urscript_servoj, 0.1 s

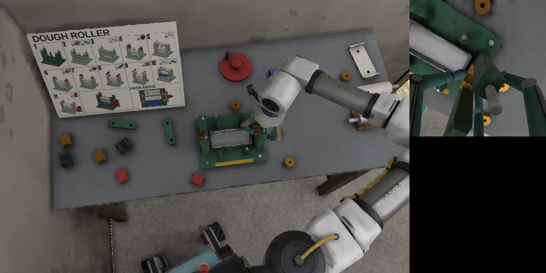R joints 83 87 -97 115 -99 75 -42, 373 -402 64, 2 -1 -100, -33 -94 0, 26, tips 0 -26 200, 12 10 200, -12 10 200. Torso joints 371. Base. Camera 108 -70 1179, 28 -14 -95, -46 -89 0
servoj([1.4493, 1.5246, -1.6901, 1.9988, -1.7197, 1.3161, -0.7409])
rq_move(217)
set_thumb([0.000, -0.026, 0.200])
set_index([0.012, 0.010, 0.200])
set_middle([-0.012, 0.010, 0.200])
set_torso([0.371])
set_base([0.000, 0.000, 0.0000])

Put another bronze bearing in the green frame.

servoj([1.4490, 1.5250, -1.6904, 1.9999, -1.7209, 1.3168, -0.7399])
rq_move(184)
set_thumb([0.000, -0.041, 0.200])
set_index([0.023, 0.016, 0.199])
set_middle([-0.022, 0.016, 0.200])
set_base([0.000, 0.000, -0.0002])
